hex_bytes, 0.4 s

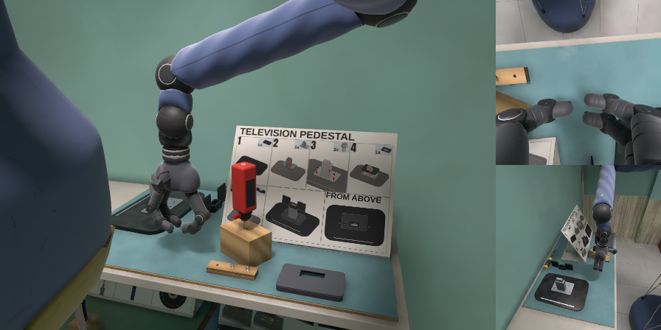R -168 403 790, -3 100 2, -90 -4 43, 14, tips 0 -19 158, 15 17 160, -15 17 160. Base. Camera 1290, 0 29 96, 100 1 0

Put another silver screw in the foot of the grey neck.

9DA3B885B80982C483E75800800800800800800800800800800800800
